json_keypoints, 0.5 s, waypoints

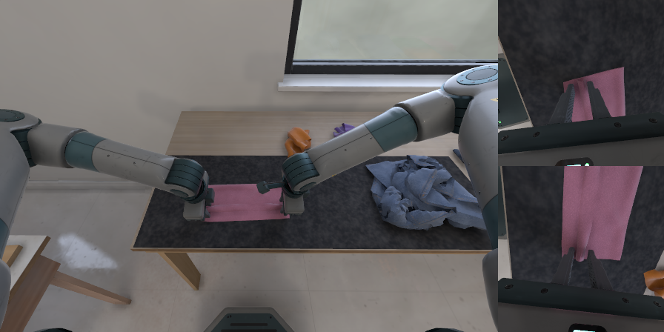R 491 -118 26, 24 0 -97, 97 0 24, 28. L 476 141 25, 24 0 -97, 97 -1 24, 28. Base. Head 0 49. Camera 134 0 639, 66 0 -75, 0 -100 0
{"right": {"points": [462.4, -117.4, 142.8, 467.5, -117.6, 20.5, 514.5, -117.6, 32.0]}, "left": {"points": [447.4, 141.0, 141.6, 499.6, 140.6, 30.9, 452.7, 140.9, 19.3]}, "base": [0.0, 0.0, 0.000], "head": [0.000, 0.851]}

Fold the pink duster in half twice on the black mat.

{"right": {"points": [473.8, -117.5, 139.9, 442.1, -117.2, 21.7, 490.4, -117.2, 18.7]}, "left": {"points": [461.4, 137.0, 139.9, 478.2, 137.0, 18.6, 429.9, 137.3, 21.6]}, "base": [0.0, 0.4, 0.000], "head": [-0.007, 0.847]}
